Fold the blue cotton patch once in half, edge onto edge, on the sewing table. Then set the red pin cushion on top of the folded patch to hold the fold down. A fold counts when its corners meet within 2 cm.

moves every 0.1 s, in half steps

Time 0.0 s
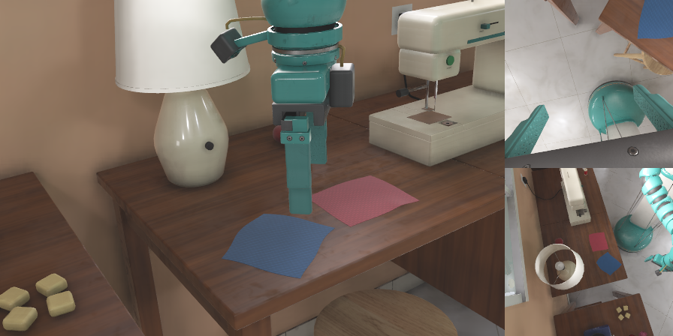C523 R512563382500600500523500597110e563505398

R503498499500500500492
R498508514500502500500
R492522537500506500481
R485534560500510500500
R483542574500512500472
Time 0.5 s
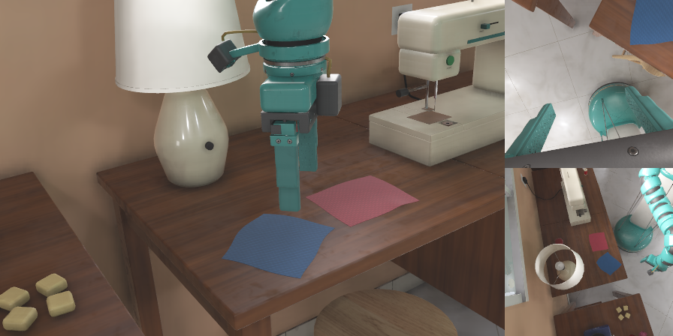C523 R509568391500600500528500596081e562508402

R480546582500514500500
R478548581500514500489
R476546583501514503500e481520567
R475546584501516503488e483510579
R480544582499514502500e480498590
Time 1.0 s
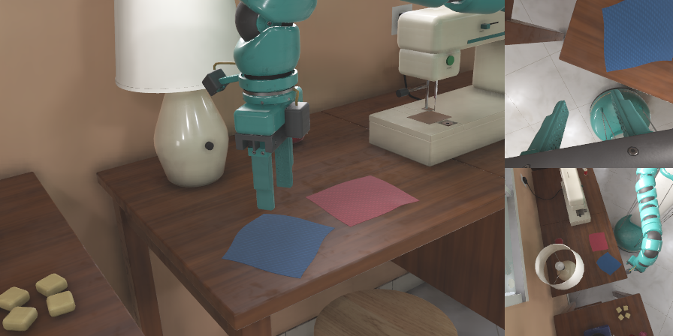C523 R502581414500600500541500591056e557515419

R479544579499514502495e477498585
R482538570499512502500e482506563
R487528553500510500500
R493516529
hold
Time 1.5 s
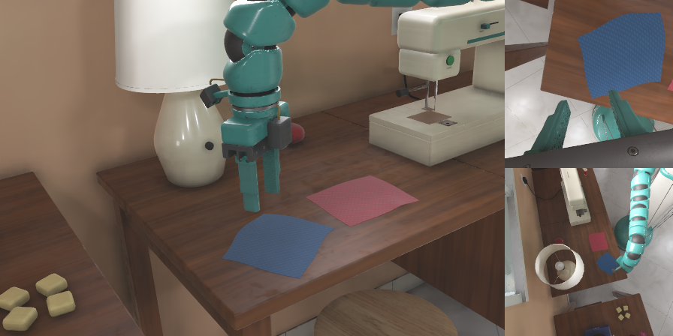C523 R498590428501600500548500588051e552515434

hold
R501498498
R501498498
R503500499
R503510499e500512500
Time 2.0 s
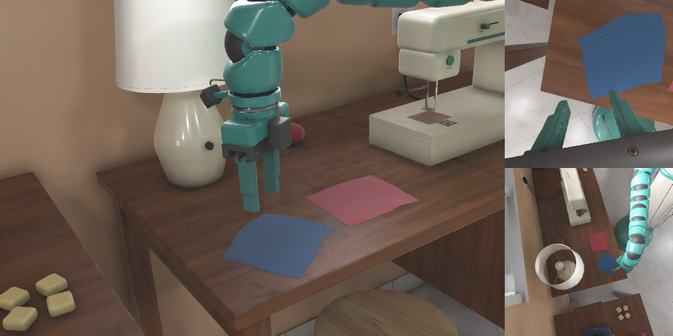C523 R498590428500600500548500588051e552516434

R503526499e500528500
R501540496e499540502
R501548498e499546502
R503548499e499548502
R503542499e500544500
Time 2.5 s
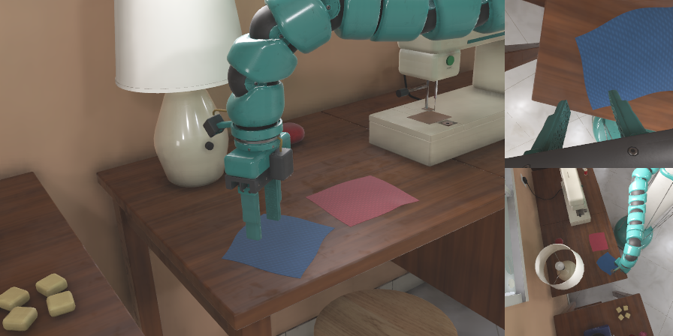C523 R498602428500600500548500588051e552526434

R501528498e500536500
Re497516501
hold
hold
R503500497
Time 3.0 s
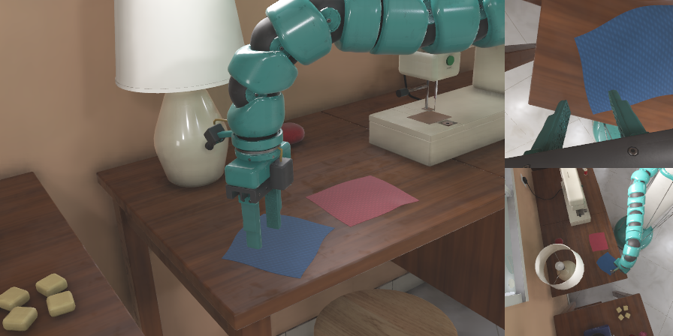C523 R498605428500600500548500588051e552530434

hold
R502504501500502500500
R499524508
R498544514502502501500
R497548516502502501500
R496544513502502501500
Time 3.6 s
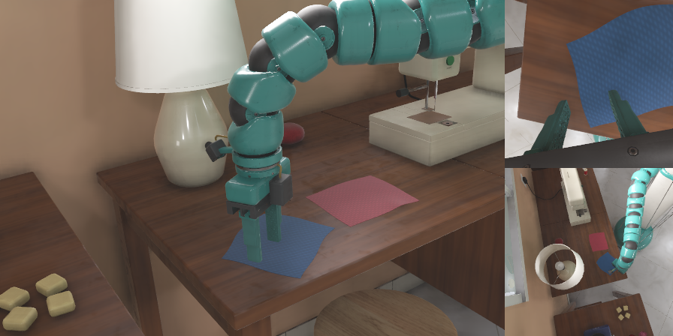C523 R497613431501600501550499587051e551533436

R500538506502502501500
R500530500
R501514498
R503506497
hold
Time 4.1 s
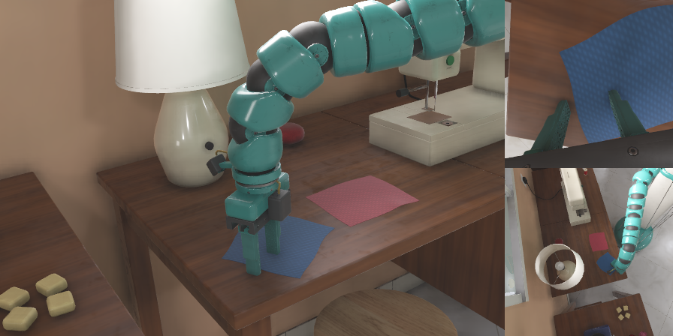C523 R497618432501600502551498586051e549534436

hold
hold
hold
R503504497500500500490
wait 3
R504504499500500500490
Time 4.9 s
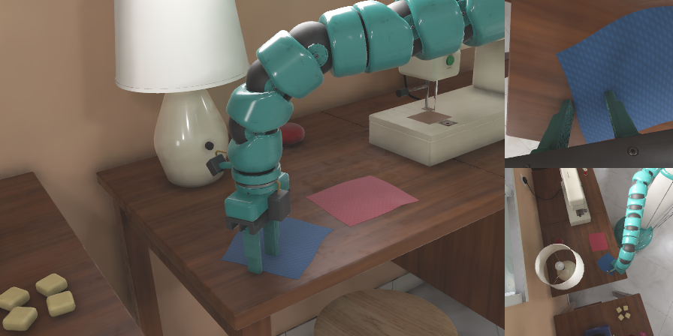C523 R497618432501600502551498586041e548534436

R506504502
R509504505500500500490
R510504509
R510504507500498500490
R512506510
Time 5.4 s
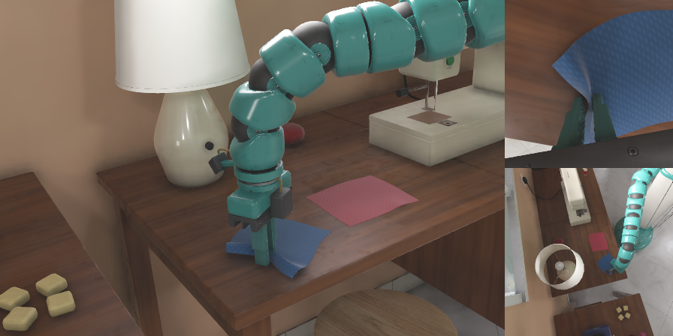C523 R498618434501600502550498586011e550535437

R510506509501500498495
R511504512503502499495
R510504509
R510504509
R510504509
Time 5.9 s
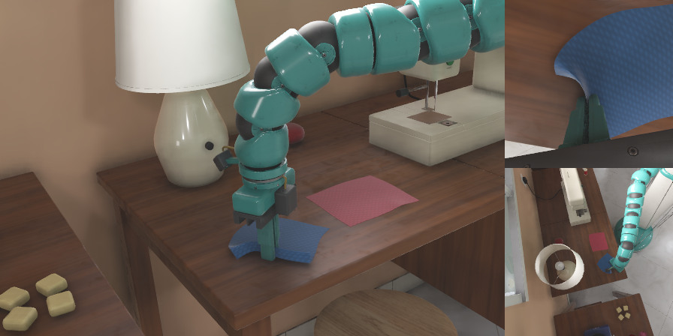C523 R500618436501600503551497586003e552536438

hold
hold
hold
R504490501487498506500
R505480504475498513500
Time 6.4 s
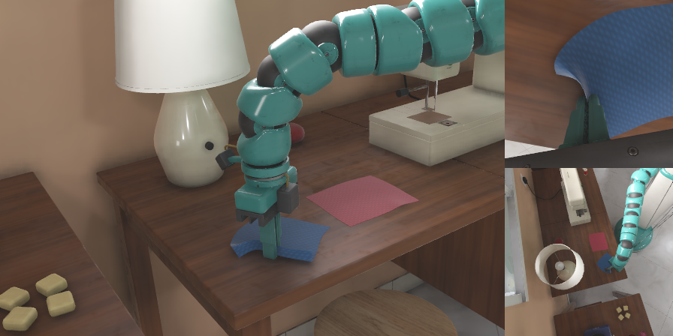C523 R501618438500600500550500587003e554538440

R505470506469498517500
R506468506469500519500
R506470508466500521500
R506472508466500521500
R507474511467500519500
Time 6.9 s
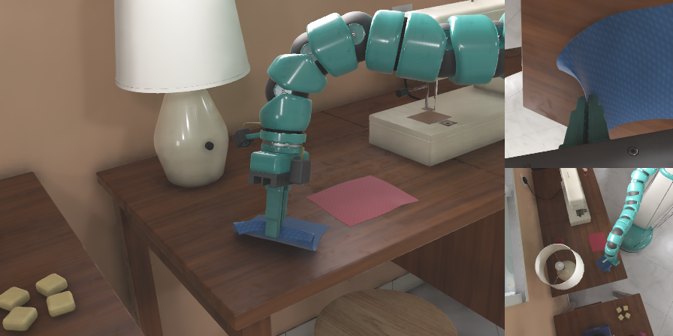C523 R502610440483594471547534582002e566545446

R509474511467500519500
R510476516466500521500
R512480516466500521500
R512482516469500519500
R510484514474500515500
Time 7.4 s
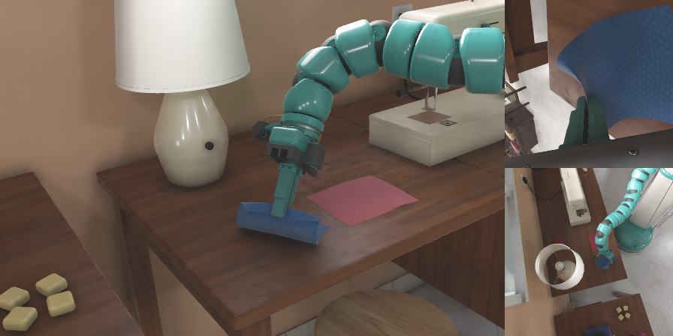C523 R504605444468577445538564567002e576551458

R508490509484500510500
hold
hold
hold
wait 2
R503498497
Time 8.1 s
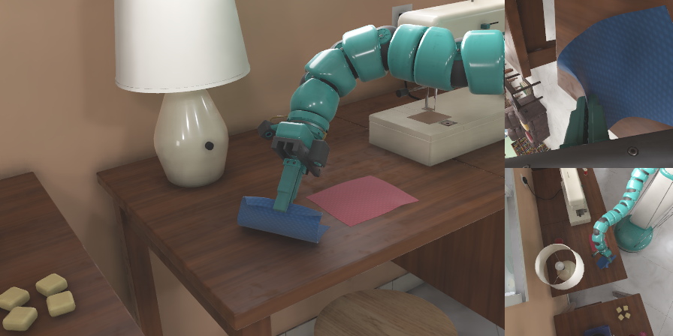C523 R505604445465571439535570562002e578553462

hold
hold
hold
R503508516498494499500
R506518533498490499500
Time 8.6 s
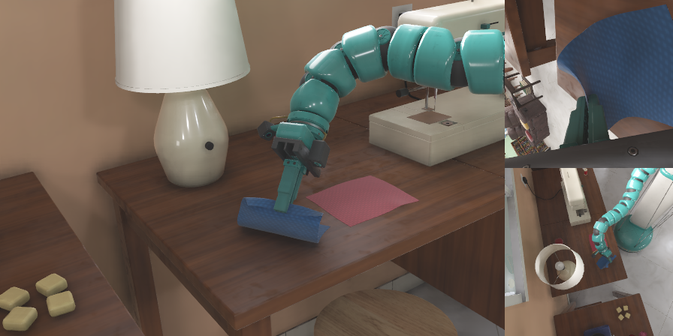C523 R505605446466571438534570562002e578553464

R508526542498490499500
R509530532497492501500
R507532525500496500500
R504528514502496501500
R502516507
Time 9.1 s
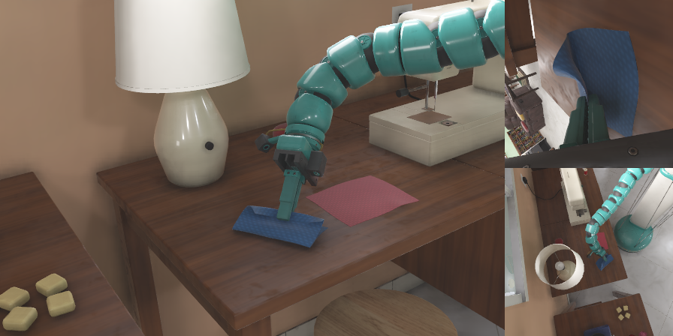C523 R506613454470570435530571564002e576549481

hold
hold
hold
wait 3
R502498494
hold
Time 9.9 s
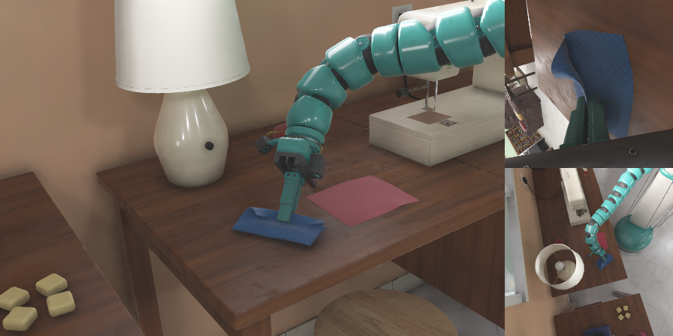C523 R506614454471571436530571564002e575549481

hold
hold
R503492499500500500510
R503488499500500500522
R503490499
